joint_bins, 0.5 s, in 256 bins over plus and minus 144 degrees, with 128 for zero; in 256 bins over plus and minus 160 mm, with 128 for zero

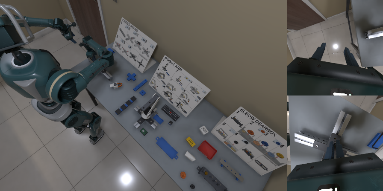R joints 80 4 -102 76 -97 75 -39, 454 44 95, -1 1 -100, 92 39 0, 8. L joints 78 60 -90 110 -117 73 13, 494 276 169, 34 4 -94, -62 -74 -26, 60. Torso joints 465. Base. Camera -97 -740 1158, 41 20 -89, 53 -85 5

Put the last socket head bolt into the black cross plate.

126 127 127 126 127 126 127 0 128 128 128 128 128 128 128 139 128 128 128 128
